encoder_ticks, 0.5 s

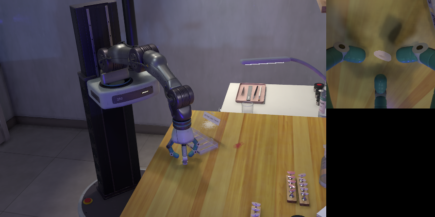R joints -3 70 47 63 -31, 562 23 11, -1 0 -100, 83 55 -1, 37, tips 0 -25 111, 22 13 111, -22 13 111. Torso joints 540. Camera 1490 -503 708, -81 40 -43, 48 87 -8
2019,2844,2585,2769,1696,37,0,-25,111,22,13,111,-22,13,111,540

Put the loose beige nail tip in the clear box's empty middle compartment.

2018,2862,2580,2755,1704,37,0,-26,112,22,13,111,-22,13,111,540
